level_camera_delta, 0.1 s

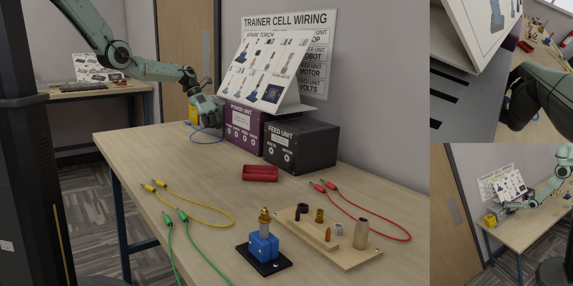R -5 391 1358, 23 96 14, 42 3 -91, 1, tips 20 40 127, 27 67 130, 8 54 76, -14 52 68. Base. Camera 430, 0 32 95, 100 1 0

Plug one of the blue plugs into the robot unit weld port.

R500500500500500500499t505516493i501486492m500500500r500500500 B500500500
